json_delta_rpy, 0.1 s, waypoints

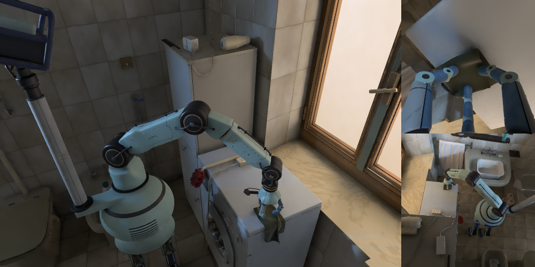R -370 -511 16, 0 0 -100, 50 -86 0, 44, tips 0 -30 147, 26 15 147, -26 15 146. Camera -956 -22 940, 78 -28 -56, -38 -92 -6

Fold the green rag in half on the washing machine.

{"arm": {"position": {"x": 0.0, "y": 0.1, "z": -2.9}, "rotation": {"roll": 0.4, "pitch": 0.4, "yaw": 0.4}, "thumb": {"thumb_x": 0.0, "thumb_y": -0.4, "thumb_z": -0.1}, "index": {"index_x": -0.1, "index_y": 0.3, "index_z": -0.3}, "middle": {"middle_x": -1.5, "middle_y": -0.2, "middle_z": 0.6}}}
